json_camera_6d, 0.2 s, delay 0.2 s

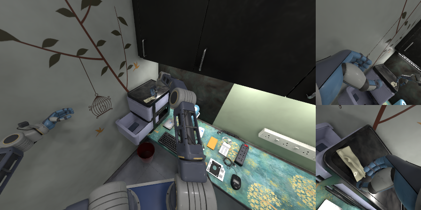R -32 -86 932, 6 79 61, -75 -37 55, 27, tips 13 20 104, 18 60 105, 3 60 105, -11 60 103. L -503 47 599, 90 -28 34, 44 58 -68, 44, tips 12 -11 104, 18 -68 106, 3 -68 105, -11 -68 102. Camera 999, 0 -76 -65
{"right": {"position": [-0.032, -0.086, 0.932], "rotation": [-0.660, 0.490, -0.570, -0.749, -0.371, 0.548], "gripper": 0.027, "thumb": [0.013, 0.020, 0.104], "index": [0.018, 0.060, 0.105], "middle": [0.003, 0.060, 0.105], "ring": [-0.011, 0.060, 0.103]}, "left": {"position": [-0.503, 0.047, 0.599], "rotation": [0.003, -0.762, -0.648, 0.439, 0.583, -0.684], "gripper": 0.044, "thumb": [0.012, -0.011, 0.104], "index": [0.018, -0.068, 0.106], "middle": [0.003, -0.068, 0.105], "ring": [-0.011, -0.068, 0.102]}}

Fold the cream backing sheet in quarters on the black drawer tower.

{"right": {"position": [-0.019, -0.079, 0.939], "rotation": [-0.616, 0.514, -0.597, -0.778, -0.279, 0.562], "gripper": 0.029, "thumb": [0.013, 0.019, 0.104], "index": [0.018, 0.060, 0.105], "middle": [0.003, 0.060, 0.106], "ring": [-0.011, 0.060, 0.103]}, "left": {"position": [-0.503, 0.047, 0.599], "rotation": [0.003, -0.762, -0.648, 0.439, 0.583, -0.684], "gripper": 0.044, "thumb": [0.012, -0.011, 0.104], "index": [0.017, -0.068, 0.106], "middle": [0.003, -0.068, 0.105], "ring": [-0.011, -0.068, 0.102]}}
